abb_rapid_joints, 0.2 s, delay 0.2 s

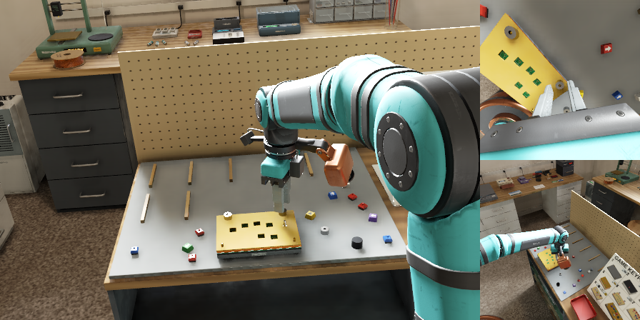R joints 11 14 99 0 66 128, 761 -136 804, 0 0 -100, 65 -76 0, 29. Base. Camera -30 287 1412, 81 -34 -49, -42 -91 -6
MoveAbsJ [11.1,14.0,99.2,0.3,66.3,127.9], vmax, fine, tool0;
g_MoveTo 29.0;
Set_base [0.0,0.0,0.0];

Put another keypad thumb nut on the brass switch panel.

MoveAbsJ [11.3,13.7,98.9,0.2,67.2,80.2], vmax, fine, tool0;
Set_base [-0.2,0.0,0.0];
